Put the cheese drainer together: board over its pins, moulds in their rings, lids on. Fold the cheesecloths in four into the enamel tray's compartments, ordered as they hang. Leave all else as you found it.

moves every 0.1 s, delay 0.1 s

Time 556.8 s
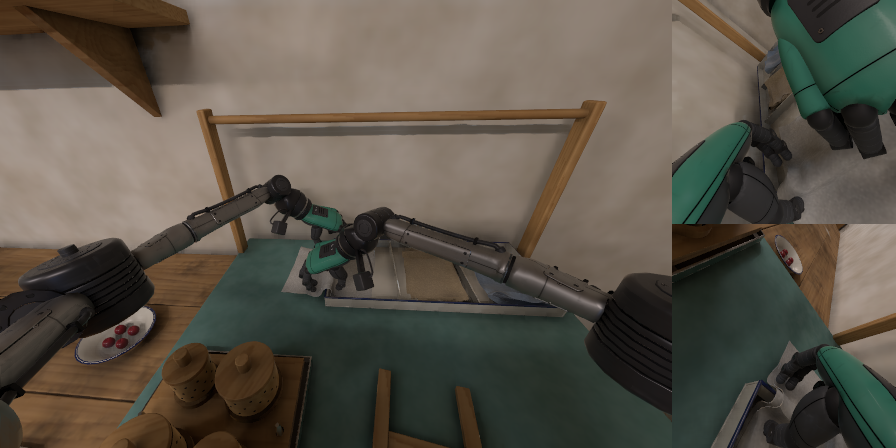C531 R491603350504597525401501511044t515518624i524576626m507576625r490541566l479539560e573552281 L495598381512597521401512502044t515483624i523424626m506424626r490460566l478461559e423553304 E513524

L502504498
Rt500500501 L502505499
L501505499
L501506499
Rt500499500 L500506500
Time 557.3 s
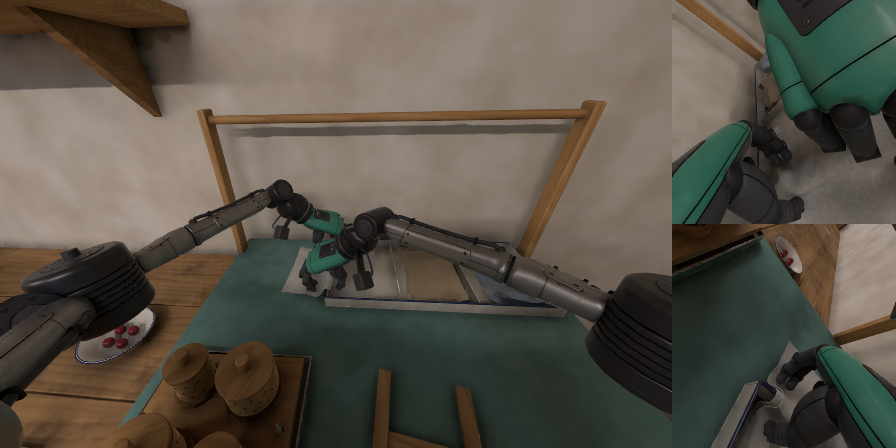C531 R491603350504597525401502511044t515518625i524577626m507576625r490541566l479539560e573552281 L496600380512597521401512502044t515483624i523424626m506424626r490460566l478461559e423555304 E513524

L501506500
L501505500
Ri500500499 L500505500
L500504501
L500503500
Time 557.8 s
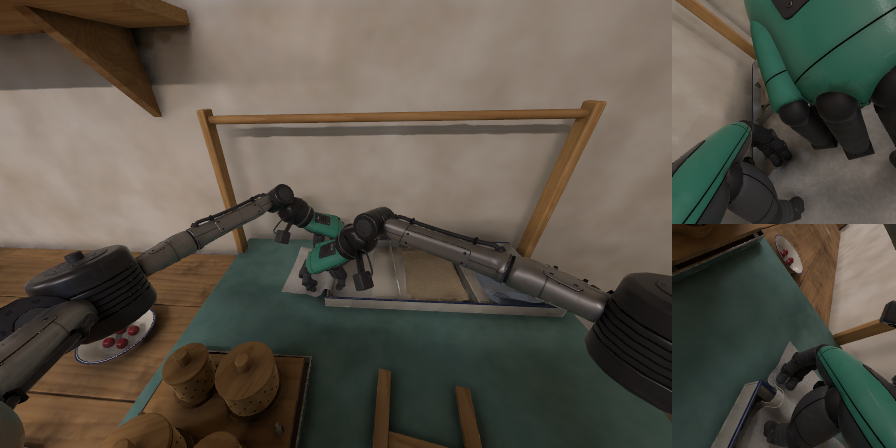C531 R491603350504597525401502511044t515517625i524576625m507576625r490541566l479539560e573552281 L496603380512597521401512502044t515482624i523424626m506424626r490460566l478461559e423556304 E513524

Rt501499499 L500500500t501500500
R501503501i500500501
hold
hold
hold
hold
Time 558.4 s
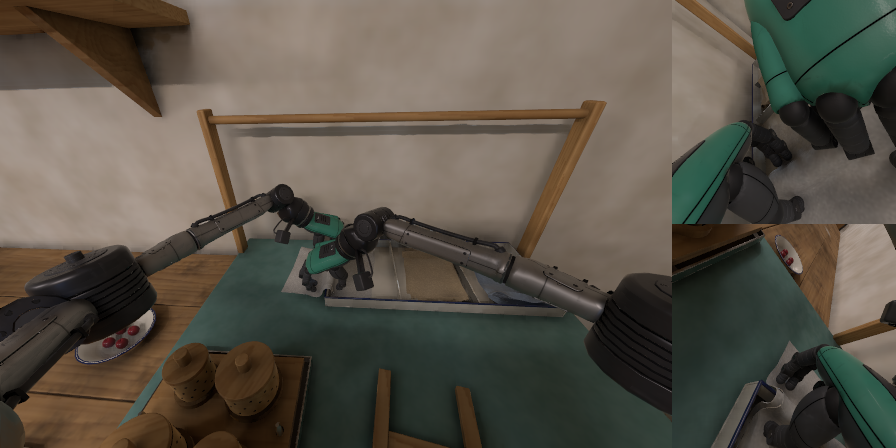C531 R491603351504597525401501511045t515517624i523576625m507576625r490541566l479539560e573552281 L496603380512597521401512502043t515482624i523424626m506424626r490460566l478461559e423556304 E513524

Rt500504500i500495500m500495500 L499500501t500495500i500506500m500506500
R501502500t500504501 L499501501
Rt500504501 Li500506500
Rt500504500i500495500m500495500 L500501501t500496500i500507500m500506500
Rt501505500i500495500m500495500 Lt500496500i500507500m500506500
R501501500t501505500i500495500 Lt500496500i500507500m500506500
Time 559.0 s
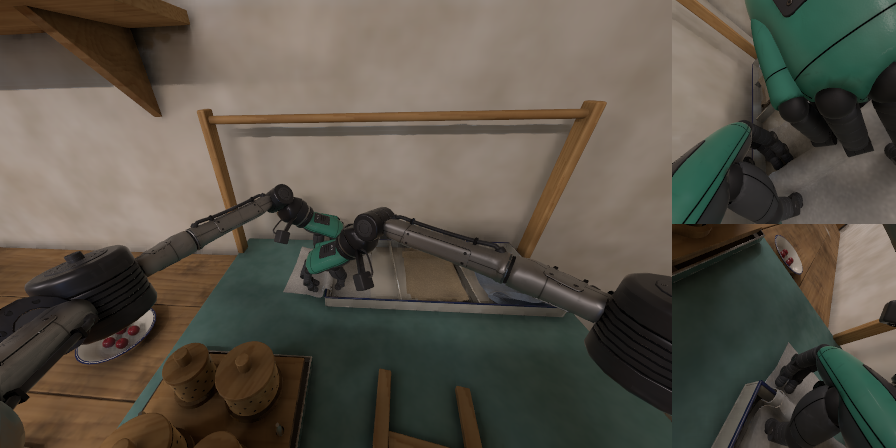C531 R491603350504597525401502511036t514520625i523571625m507571625r490541566l479539560e573552281 L496603380512597521401512502032t515478624i523431626m506430626r490460566l478461559e423556304 E513524

Rt501504500i500495500m500495500 L500502500t500496500i500507500m500506500
Rt500505500i500495500m500495500 Lt500495500i500507500m500506500
Rt500505500i500495500m500495500 L500502500t500495500i500507499m500506499
Rt500505500i500495500m500495500 Lt500495500i500508499m500506499
R500502501t501505500i500495500m500495500 L499502500t500495500i500507500m500505500
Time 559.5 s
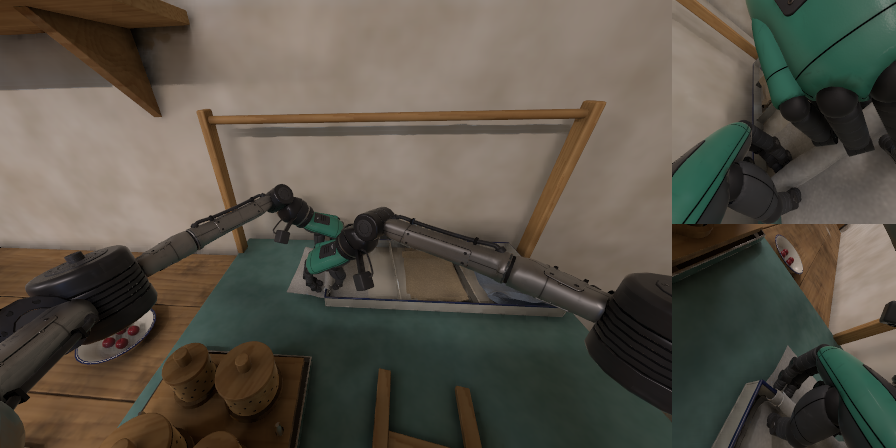C531 R491603350505597525401502511022t514527624i523564626m507563625r490541566l479539560e573552281 L496603380512597521401512502016t515472625i523442626m506440626r490460566l478461559e423556304 E513524

Rt501505500i500494500m500495500 Lt500494500m500504500
R501501500t501505500i500494500m500495500 Lt500493500i500507499m500505500
Rt501506500i500494500m500495500 L499502501t500492499i500506498m500505500
Rt501506500i500494500m500495500 Lt500496499m500505500
Rt501507499i500493499m500494499 L499502501i500502500m500506500
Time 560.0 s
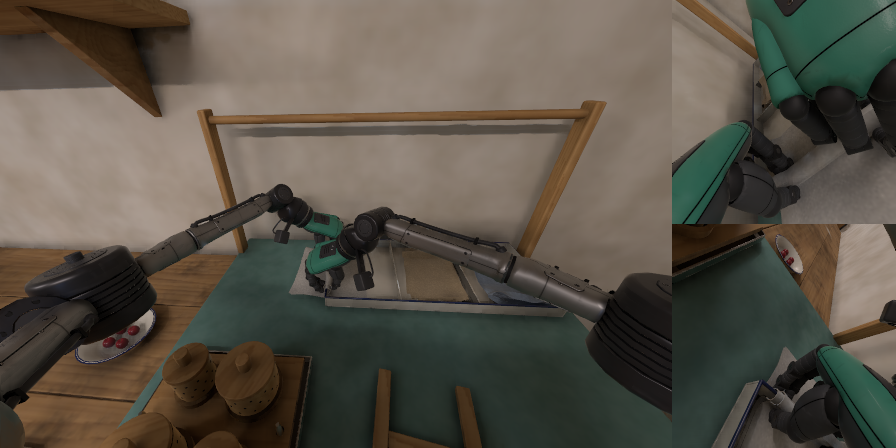C531 R492603350505597525401502511010t514532625i523557626m507556626r490541566l479539560e574552281 L496602380512597521401512502006t515469626i524450626m506446626r490460566l478461559e423556304 E513524

Rt501508499i500491498m500494499 L498502500i499501500m500507499
Rt501504499i500492498m499495499 Lt501490498i499503499m500503498r500500499
R502502500t501509498i499495498m499496498l500500499 L497502501t501488498i498504499m500504497r500500497l501500498
R502502500t501511497i498494498m499495497r500500497l500500498
Ri498495498l501500497 Lr500500497l501500497
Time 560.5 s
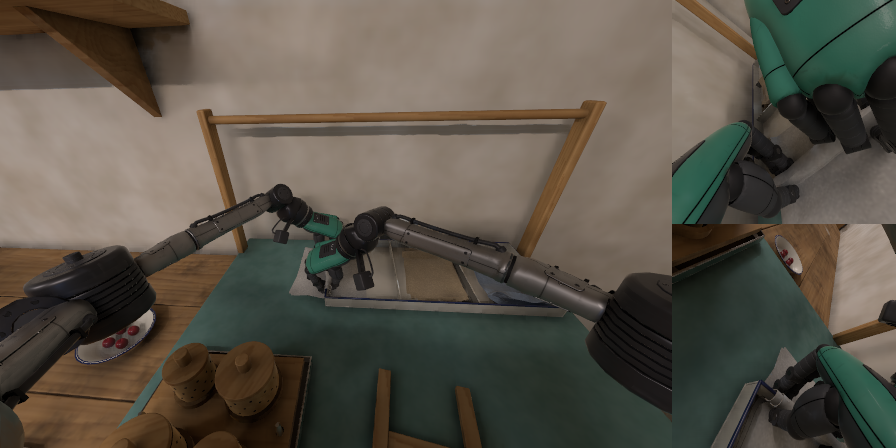C531 R491603350504597525401502511007t514532626i525553626m507554627r490541566l479539560e574552281 L496602380512597521401512502005t514469625i524450626m506448627r490460565l478461559e423556303 E513524

L498502501500499500500i499505498r500500497
R502502500r500500497l501501497 Lt501490497l500500498
L497502501r500499498l500499498
hold
Rr499501498l500501499
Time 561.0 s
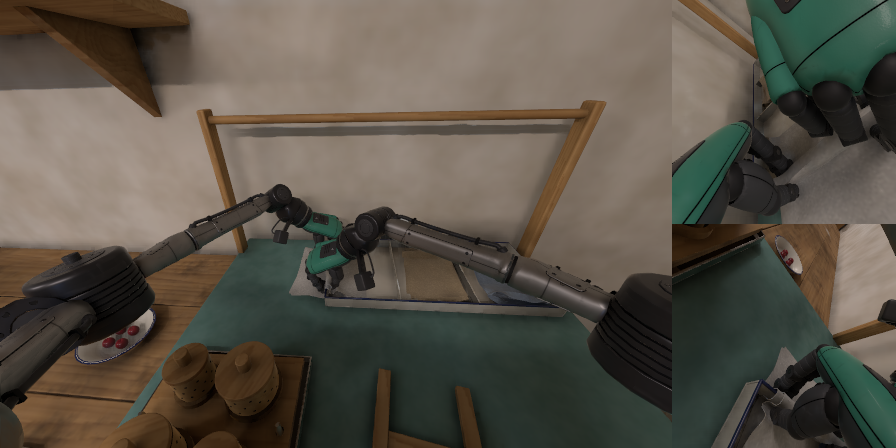C531 R492603350504597525401501511006t514534625i525554626m507555626r490541561l479540555e574552281 L495602380512597521401512501004t514467625i524450626m507447627r490460561l479460555e422556303 E513524

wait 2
R502501501 L497500501
R502500501 L497499501
R502499500 L497497501
R502498500 L497496501
R502497500 L497495501
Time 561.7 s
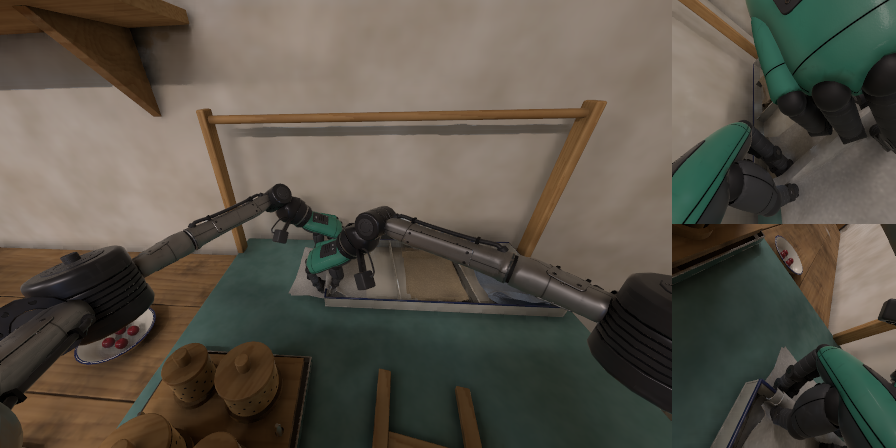C531 R492602350504597525401502511005t514534625i525554627m507555627r490541560l479541554e574552280 L495602380512597520401512501004t514467625i525450626m507447627r490459560l479460554e422556303 E513524

R501497500 L497494501
R501497500 L497494501
R501496501 L498494501
R501496501 L498494501
R501496500
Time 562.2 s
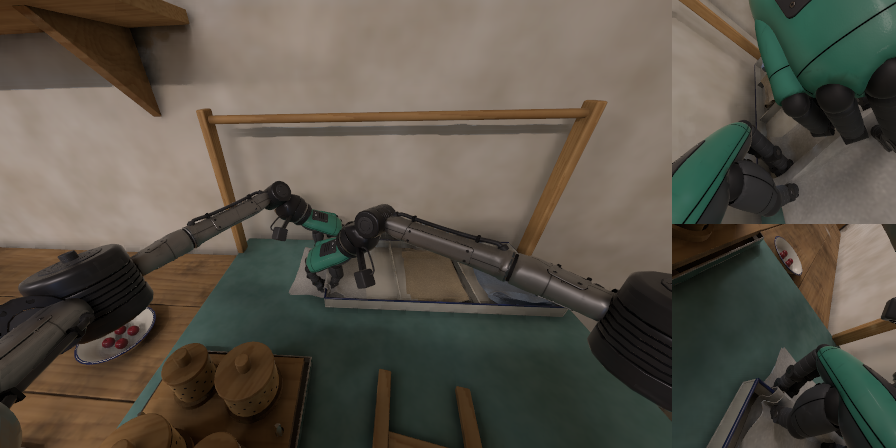C531 R492601350504597525401502511004t514536625i525554627m507555627r490541560l479541554e574551280 L495601380512597520401512501004t514467625i525450626m507447627r490459560l479460554e422555303 E513524

R501496500 L498495501
R501496500 L498495500
R501496500 L498494500
R501496500 L499495500m499505498
R502495500 L499495501
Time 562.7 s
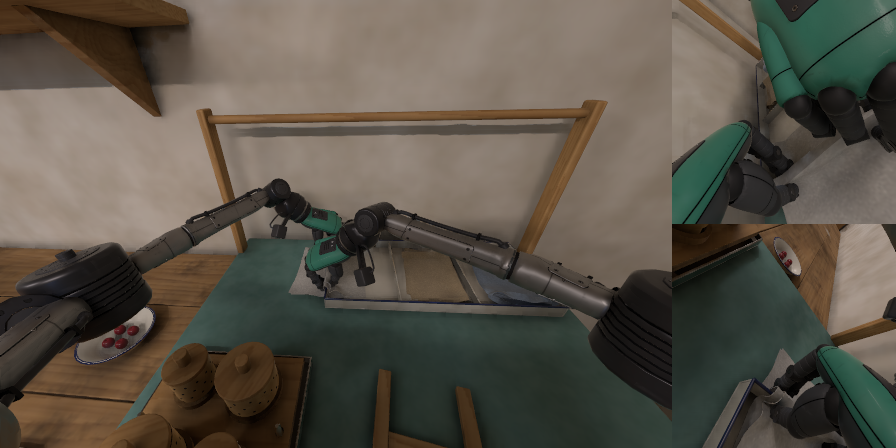C531 R492600350504597525401502511004t514536625i525554627m507555627r490541560l479541554e574551280 L495599380512597520401512501003t514467625i525450626m507448626r490459560l479460554e422555303 E513524

L499496501
R502496500 L499496500
R502496500
R502495500 L499496500
R502496500
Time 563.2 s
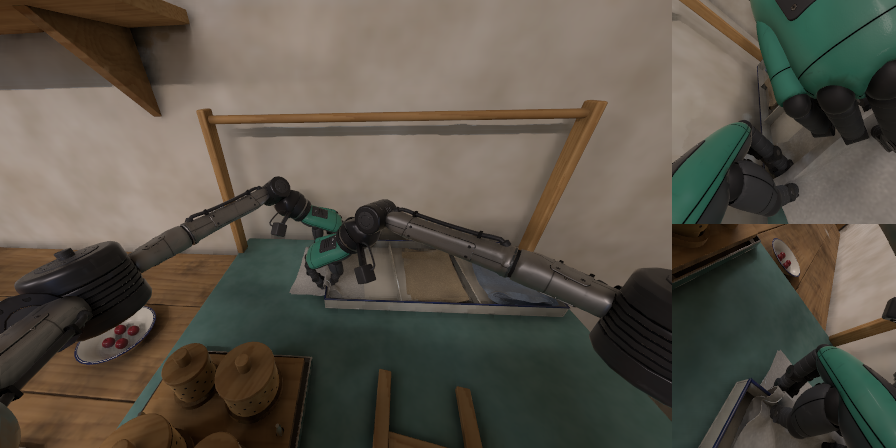C531 R492599350504597525401502511004t514536625i525554627m507555627r490541560l479541554e574550280 L495598380512597521401512501003t514467625i524450626m506449626r490459560l479460554e422554303 E513524

R502497500 L499497500
R502497500 L499498500
L499497500
R502498500 L499497500
R502497500 L500497500
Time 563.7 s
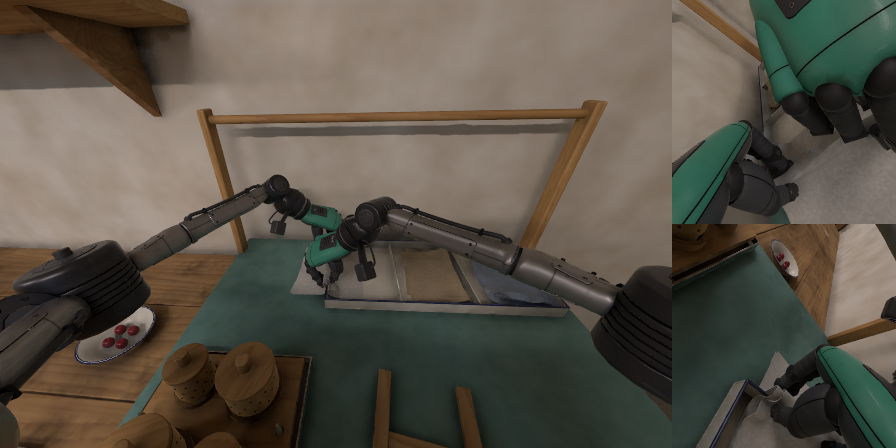C531 R492598350504597525401502511003t514537624i525554627m507554626r490541560l479541554e574550281 L495597380512597521401512501002t514467625i524451625m506450626r490459560l479460554e421554303 E513524

L500498500
R502497500 L500498500
R502497500 L500498500
R501497500 L500497500
R501497500 L500497500
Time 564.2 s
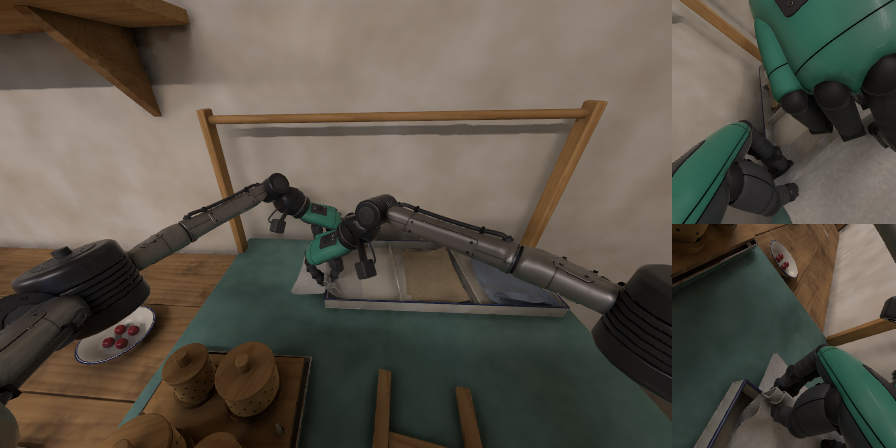C531 R492597350504597525401502511002t514537624i525554626m507554626r490541560l479541554e574549281 L495596380512597521401512501001t514467625i524452625m506450626r490459560l479460554e421554303 E513524

R501497500 L501497500
L501497500
R501496500 L501497500
R500496500 L501497499
hold
